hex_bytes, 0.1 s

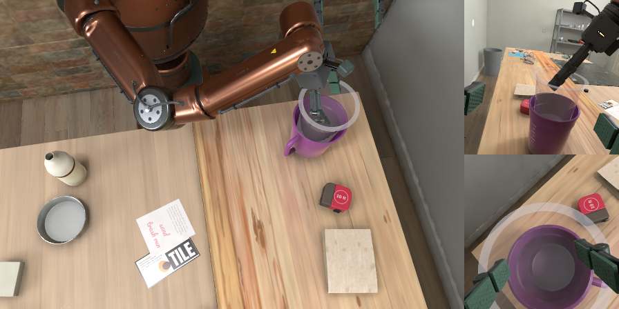R 257 795 434, 44 88 -18, -37 0 -93, 104. L 318 755 649, -6 12 -99, -99 11 7, 138. Camera 1039, 1 94 35, 100 -1 0

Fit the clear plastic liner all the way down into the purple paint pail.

7B37FD8868008008003EF800800800800800800000
